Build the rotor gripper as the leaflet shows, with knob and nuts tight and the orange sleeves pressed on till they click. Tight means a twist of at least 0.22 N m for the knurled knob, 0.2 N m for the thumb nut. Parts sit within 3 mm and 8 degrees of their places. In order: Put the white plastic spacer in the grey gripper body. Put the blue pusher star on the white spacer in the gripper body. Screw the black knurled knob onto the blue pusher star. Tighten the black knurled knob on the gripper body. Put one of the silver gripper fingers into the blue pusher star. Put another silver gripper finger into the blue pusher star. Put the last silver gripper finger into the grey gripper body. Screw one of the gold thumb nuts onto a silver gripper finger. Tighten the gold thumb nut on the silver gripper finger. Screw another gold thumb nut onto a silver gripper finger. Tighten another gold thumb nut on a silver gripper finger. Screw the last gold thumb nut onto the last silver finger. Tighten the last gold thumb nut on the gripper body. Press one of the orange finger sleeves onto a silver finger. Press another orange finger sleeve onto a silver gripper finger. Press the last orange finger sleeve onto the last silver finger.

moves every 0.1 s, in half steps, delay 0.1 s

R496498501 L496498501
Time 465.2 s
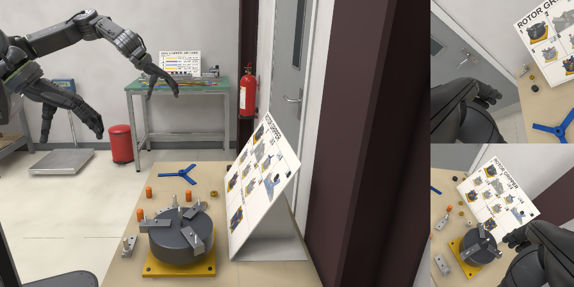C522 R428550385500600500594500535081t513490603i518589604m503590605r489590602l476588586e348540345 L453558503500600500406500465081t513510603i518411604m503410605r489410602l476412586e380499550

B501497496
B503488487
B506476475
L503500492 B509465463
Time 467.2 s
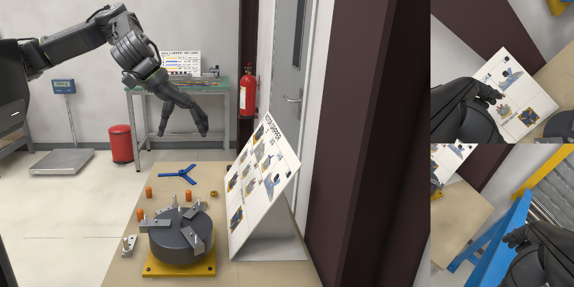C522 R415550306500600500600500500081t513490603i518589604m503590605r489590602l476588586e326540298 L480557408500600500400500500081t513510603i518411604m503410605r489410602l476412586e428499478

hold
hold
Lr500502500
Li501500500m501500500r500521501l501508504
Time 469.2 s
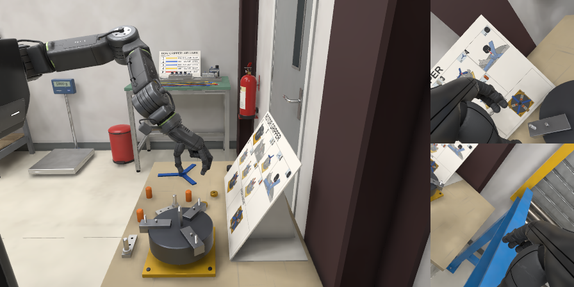C522 R415550307500600500600500500081t513490603i518589604m503590605r489590602l476588586e326540298 L484589420500600501401500513042t513486604i520432606m505430605r492466554l482467549e431514486

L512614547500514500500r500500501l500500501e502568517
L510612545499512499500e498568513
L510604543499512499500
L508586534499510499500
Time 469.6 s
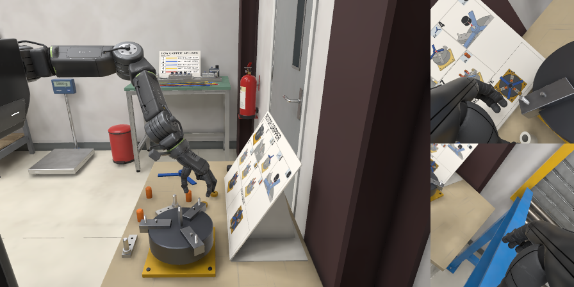C522 R415550307500600500600500500081t513490603i518589604m503590605r489590602l476588586e326540298 L486610428499600501402499522051t513492605i520429606m505429605r492466555l482467550e431526490

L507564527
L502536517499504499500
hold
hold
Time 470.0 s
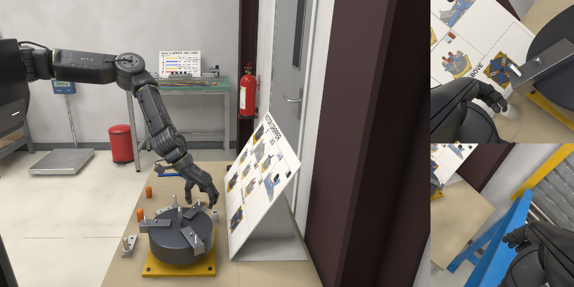C522 R415550307500600500600500500081t513490603i518589604m503590605r489590602l476588586e326540298 L487621432500600500403500526051t513492605i520429606m505429605r492466555l482467550e430534491

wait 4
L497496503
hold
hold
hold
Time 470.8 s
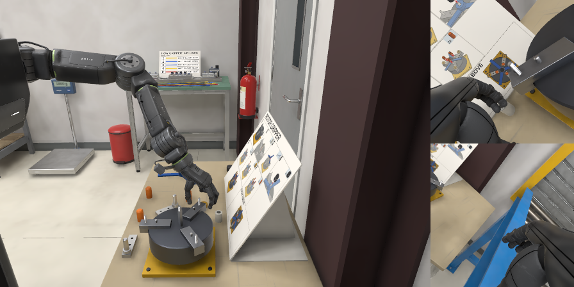C522 R415550307500600500600500500081t513490603i518589604m503590605r489590602l476588586e326540298 L487621432500600500403500526051t513492605i520429606m505429605r492466555l482467550e430535491

R512498527500494500500t500503501i500497501m500497500r500497500l500498501 L501482510500508500500t500502500i500498500m500498500
R527498554499488499500t500509501i500491501m500491500r500491500l500494503 L505464517500518500500
R545498582499484499500t500512501i500488501m500488500r500488500l500492504e560488476 L509444527501530499500e494460531
R552500597500480500500t500512500i500488500m500488500r500488500e577482473 L512434530500536500500e491454537
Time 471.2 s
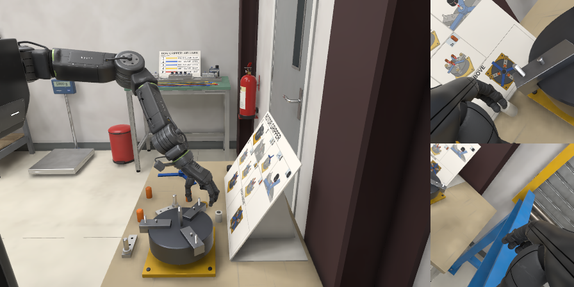C522 R417550310500600500600500503079t513493604i518585605m503586605r490586602l476585587e328539296 L488618433500600500405500530054t513494605i520427606m505428605r492466555l482467550e430532493

R557498606500478500500t500505501i500499500m500499500r500495500l501495502e590480472 L512428533500540500500e488458542
R559498607501476499500t501522499i500490500m500494500r500496500l501495502e597468476 L512426533500540500500e488456539
R560498609501476499500t500501500i500501500m500499500e601456481 L511424534500540500500e487460535
R557498609501476499500t501516498i500491500m500494500e603442489 L512424533500540500500
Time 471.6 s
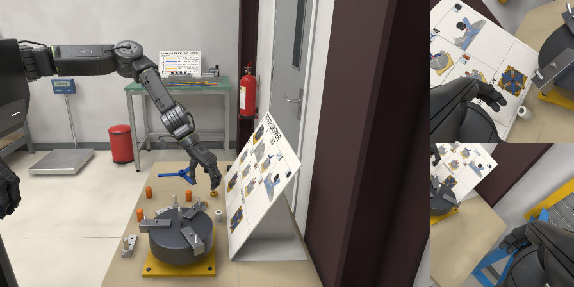C522 R428550328500600500599500516055t513508605i518574606m503577605r490575602l477578591e344535292 L490606439500600501414500551055t513494605i520427606m505427605r492466555l482467550e428525500

R557498609501478499500t500492500i500501500m500498500r500499500l500498500 L512426533499540501500
R557498609501478499500i500501500m500499500l500499500 L511430531499538501500
R559498607501478499500t499490500e603414515 L507442527497532500500
R556500602501478499500i500502499e600412526 L505456520499524499500
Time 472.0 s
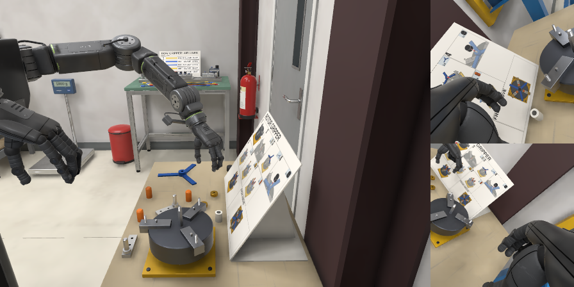C522 R437550344500600500596500528046t513512605i518570606m503572605r490573602l477574592e362523291 L493595443500600501427500568055t513494605i520427606m505427605r492466555l482467550e425521506

R545498584501482499500e581422530 L501476513500514500500
R533500563501486499500e560440528
R519498537e536468518
L497496500
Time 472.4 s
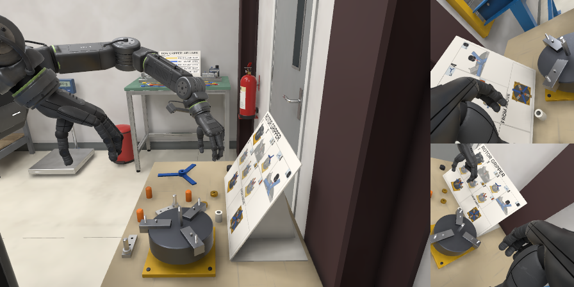C522 R447550362499600499591501541055t512506605i518573605m503573605r490573602l477575591e377509295 L494588447500600500437500577055t513494605i520427606m505427605r492466555l482467550e424522509

hold
L497498500
hold
hold
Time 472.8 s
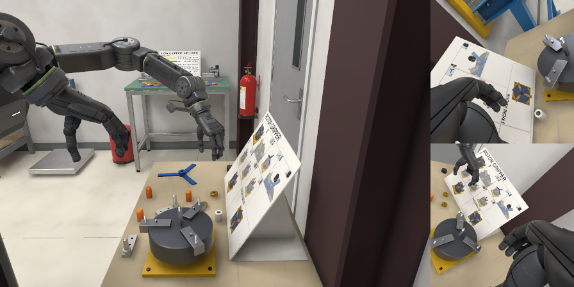C522 R449550364500600500591500542055t512505605i518573605m503573605r490573602l477575591e379508296 L494587447500600500437500578055t513494605i520427606m505427605r492466555l482467550e424522509

hold
R496498501
L497500500
hold
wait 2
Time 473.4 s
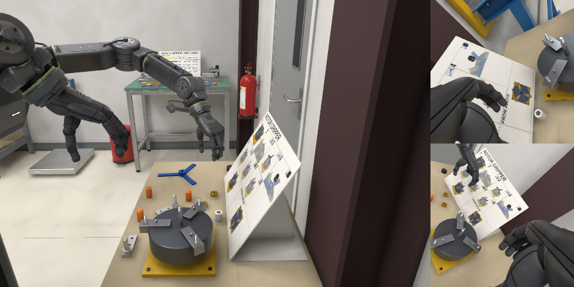C522 R449550364500600500591500542055t512505605i518573605m503573605r490573602l477575591e379508296 L494588447500600500437500578055t513494605i520427606m505427605r492466555l482467550e424522509

B500502495
B499508482
B498517464
B498524450
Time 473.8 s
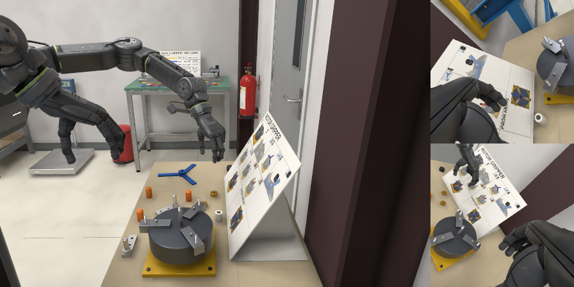C522 R446550362500600500592500538055t512505605i518573605m503573605r490573602l477575591e376508297 L495588442500600501440499580055t513494605i520427606m505427605r492466555l482467550e426522508

B498527442
B498527442
B498523449
L499500499 B498517463
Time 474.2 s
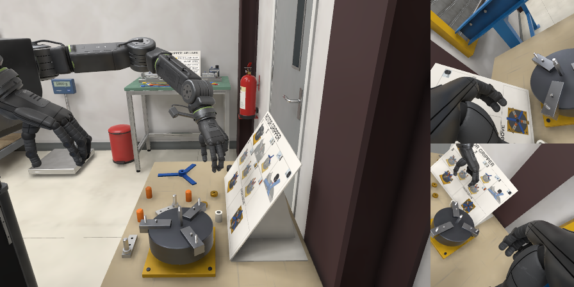C522 R434550357500600500598500522055t512505605i518573605m503573605r490573602l477575591e355508303 L496588428500600500454500589055t513494605i520427606m505427605r492466555l482467550e438522504

B499509481
hold
hold
hold
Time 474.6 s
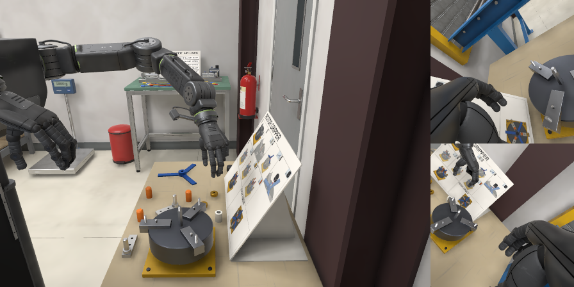C522 R431550356500600500599500517055t512505605i518573605m503573605r490573602l477575591e346508307 L496588423500600500459500591055t513494605i520427606m505427605r492466555l482467550e444522501

hold
hold
hold
R499504501e503504500 L499504501e500510497
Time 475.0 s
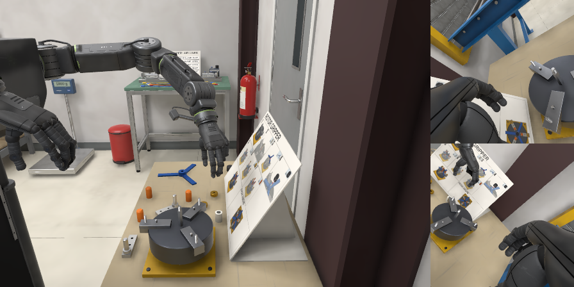C522 R431550355500600500599500517055t512505605i518573605m503573605r490573602l477575591e346508307 L495588423500600500459500591055t513494605i520427606m505427605r492466555l482467550e444522501

R499520501e503520500 L499520501e500524497
R499538501e503538500 L497538500e500540497
R499554501e503550500 L499554501e500554497
R499560501e503554500 L499560501e501560496
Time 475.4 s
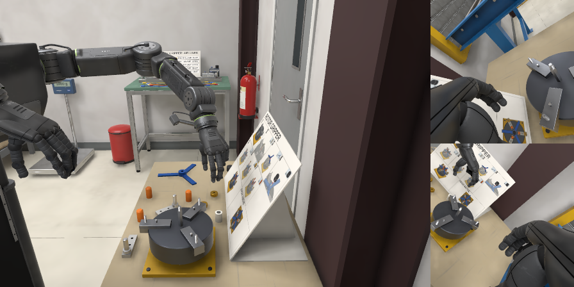C522 R431554355500600500599500517055t512505605i518573605m503573605r490573602l477575591e346511307 L495592423500600500459500591055t513494605i520427606m505427605r492466555l482467550e444526501

R497560503e503554500 L497560503e500560497
R497552503e503552500 L497552503e500556497
R497540503e503548500 L497540503e500548500
R497522503e504532501 L499522501e500532497
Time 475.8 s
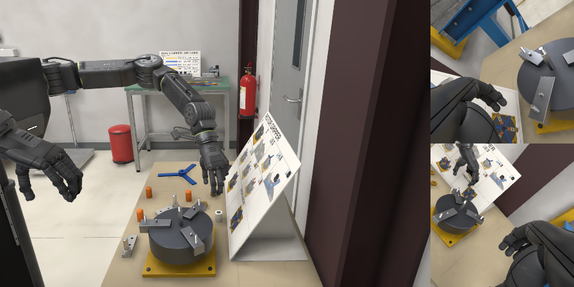C522 R431565355500600500599500517055t512505605i518573605m503573605r490573602l477575591e346521307 L495603423500600500459500591055t513494605i520427606m505427605r492466555l482467550e444536501

hold
hold
hold
R499500501
hold
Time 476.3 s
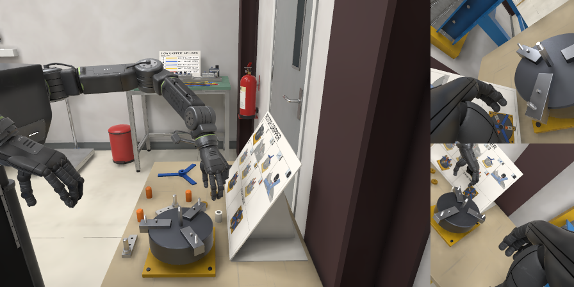C522 R431567355500600500599500517055t512505605i518573605m503573605r490573602l477575591e346525307 L496605423500600500459500591055t513494605i520427606m505427605r492466555l482467550e444539501

L497500503t500498500i500501500m500502500
L503512509500510500500t500495500
L508526514500520500500t500499500m500501500
L515540522500532500500i500501500
L521550527500538500500
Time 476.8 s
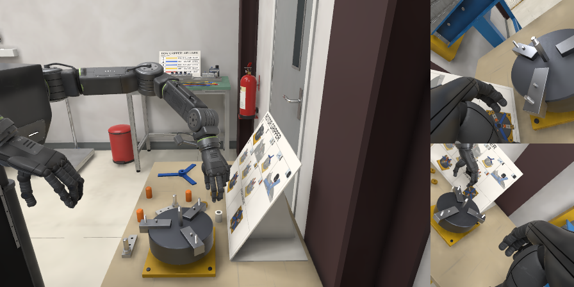C522 R431567355500600500599500517055t512505605i518573605m503573605r490573602l477575591e346525307 L496607424500600501464499593051t513491605i520428606m505429605r492466555l482467550e444542501

L522554529500542500500
L519554529499542499500
L516546526499536499500
L512536519499526499500
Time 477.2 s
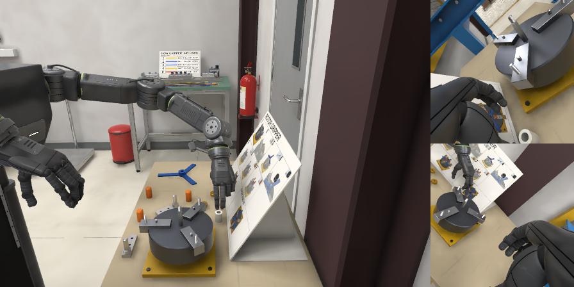C522 R431567355500600500599500517055t512505605i518573605m503573605r490573602l477575591e346525307 L501617429500600500490500600052t513493605i520428606m505429605r492466555l482467550e444553497

L505520511500516500500
hold
L499502504501502499500
hold
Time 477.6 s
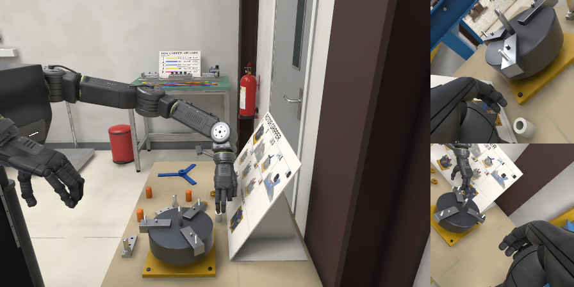C522 R431567355500600500599500517055t512505605i518573605m503573605r490573602l477575591e346525307 L502621431500600500500500600052t513493605i520428606m505429605r492466555l482467550e444558492

L499498501
hold
hold
hold
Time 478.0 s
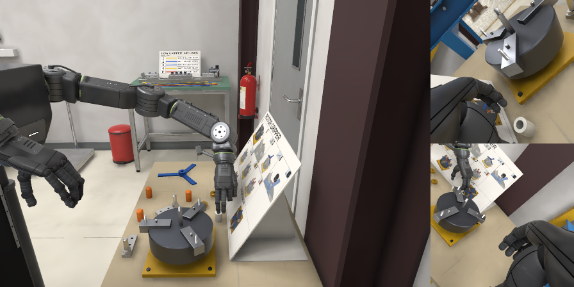C522 R431567355500600500599500517055t512505605i518573605m503573605r490573602l477575591e346525307 L502621431500600500500500600052t513493605i520428606m505429605r492466555l482467550e444558492

hold
L496496501
hold
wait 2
L496508501t500498500i500501500m500502500
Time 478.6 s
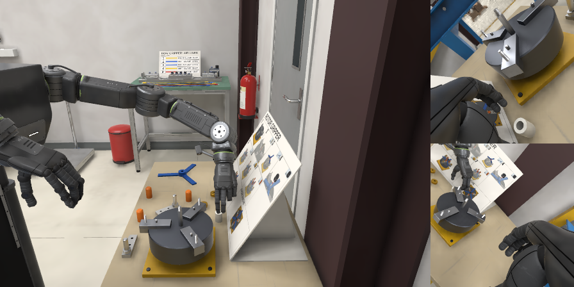C522 R431567355500600500599500517055t512505605i518573605m503573605r490573602l477575591e346525307 L502620431500600501500499600052t513493605i520428606m505429605r492466555l482467550e444558492

L492520500t500495500i500504500m500505500
L490530498m500505500
L492536500497500500500t500495500i500504500m500505500
L494532500t500496500i500505500m500505500
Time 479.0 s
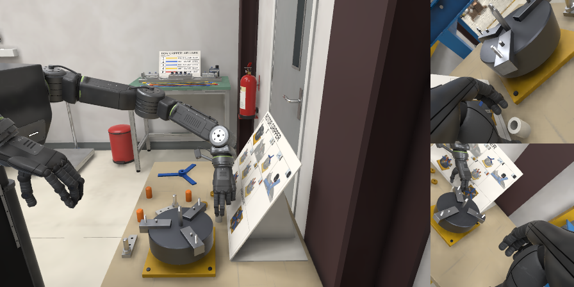C522 R431567355500600500599500517055t512505605i518573605m503573605r490573602l477575591e346525307 L501624431500600501500499600045t513489605i520432606m505433605r492466555l482467550e443560492

L496526501t500496500i500505500m500505500
L496514501t500496500i500505500m500505500
Lt500496500i500506500m500505500
Lt500496500i500506500m500505500
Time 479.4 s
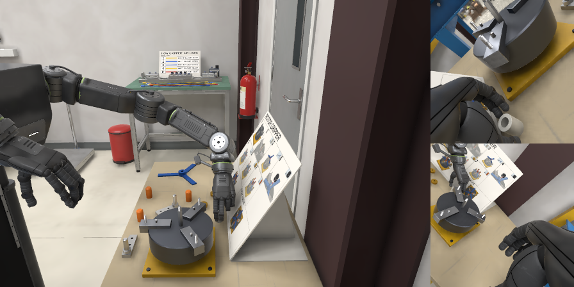C522 R431567355500600500599500517055t512505605i518573605m503573605r490573602l477575591e346525307 L501629431500600499500501600033t513484605i520438606m505439605r492466555l482467550e443563490

Lt500496500i500506500m500505500
Lt500496500i500506500m500505500
Lt500495500i500506500m500505500
Lt500495500i500506500m500505500
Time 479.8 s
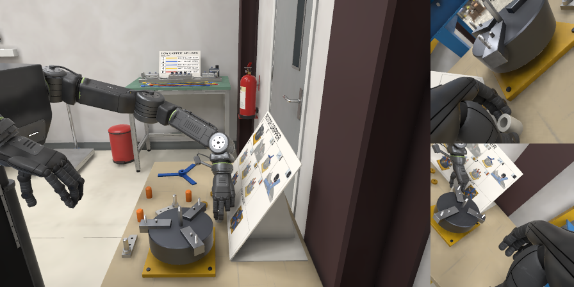C522 R431567355500600500599500517055t512505605i518573605m503573605r490573602l477575591e346525307 L501629431500600499500501600021t513479605i520446606m505446605r492466555l482467550e443563491

Lt500495500i500506500m500505500
Lt500496499i500503499m500502499
Lt501489497i499505498m500504498r500500498l500500498
Lt501482494i499508496m499507496l501500498
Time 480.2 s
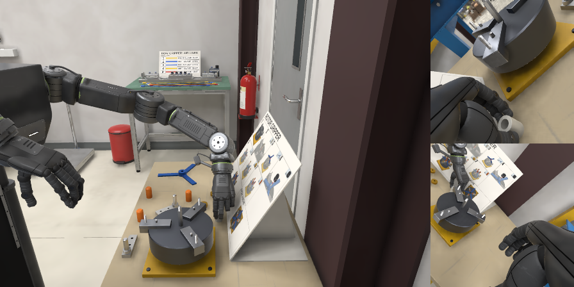C522 R431567355500600500599500517055t512505605i518573605m503573605r490573602l477575591e346525307 L501629431500600499500501600017t513478605i520449606m505448606r492466555l482467550e443563491

Lt502481493m499508496r500500497l501500498
Lt502481494i498510497m499509496l501500498
L499486501r500500498
L499464501503498500500r500500498l500500498e506474506
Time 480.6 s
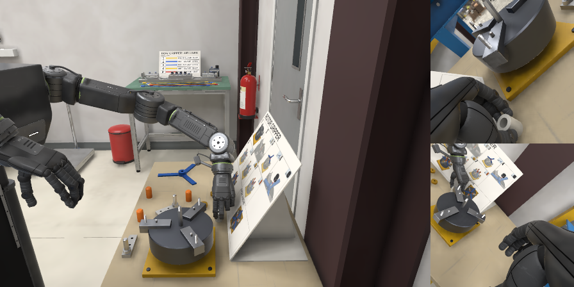C522 R431567355500600500599500517055t512505605i518573605m503573605r490573602l477575591e346525307 L501629431500600499500501600015t513476604i520449606m504449605r492466552l483467547e443563491

L499434501503496500500i498511496r500500498l500500498e507454519
L497406503501492499500e509440533
L494386497500488500500r500500498l500499498e505434537
L486378486499486501500e504430530
